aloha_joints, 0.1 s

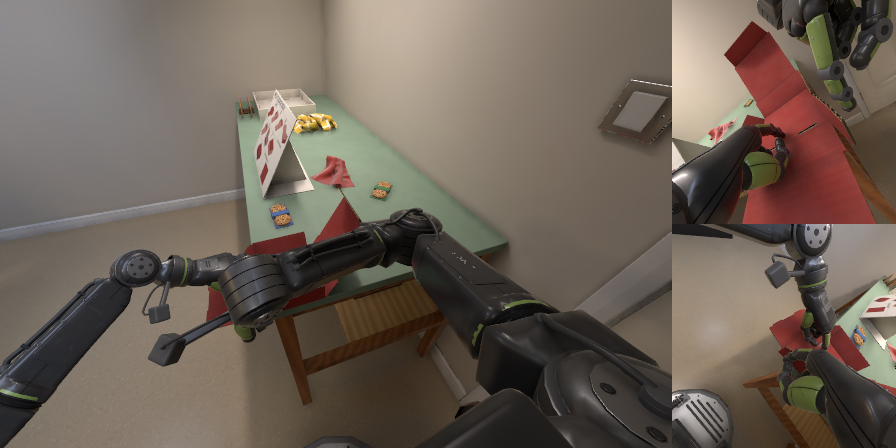R joints 72 17 -78 125 56 -104 84, 330 16 918, -24 -7 -97, 93 25 -25, 0, tips 33 78 95, 29 111 121, 5 41 64, -10 37 59, -22 37 54. L joints 52 31 -55 85 92 -61 -50, 507 42 855, 6 -23 -97, -10 97 -24, 0, tips 32 -78 94, 29 -110 120, 5 -40 64, -9 -37 58, -22 -37 55. Torso joints 394. Base. Camera 100 -32 1371, 69 -30 -66, -40 -92 0
[0.912, 0.542, -0.963, 1.484, 1.606, -1.059, -0.871, 0.00, 0.032, -0.078, 0.094, 0.029, -0.110, 0.120, 0.005, -0.040, 0.064, -0.009, -0.037, 0.058, -0.022, -0.037, 0.055, 1.258, 0.293, -1.359, 2.183, 0.977, -1.816, 1.462, 0.00, 0.033, 0.078, 0.095, 0.029, 0.111, 0.121, 0.005, 0.041, 0.064, -0.010, 0.037, 0.059, -0.022, 0.037, 0.054, 0.394, 0.000, 0.000, 0.000]

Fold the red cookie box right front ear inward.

[0.914, 0.540, -0.976, 1.481, 1.591, -1.067, -0.869, 0.00, 0.032, -0.078, 0.094, 0.030, -0.102, 0.123, 0.005, -0.040, 0.064, -0.009, -0.037, 0.059, -0.021, -0.037, 0.056, 1.299, 0.291, -1.395, 2.137, 1.003, -1.765, 1.474, 0.00, 0.033, 0.077, 0.096, 0.029, 0.110, 0.121, 0.005, 0.041, 0.064, -0.010, 0.037, 0.059, -0.022, 0.037, 0.054, 0.394, 0.000, 0.000, 0.000]
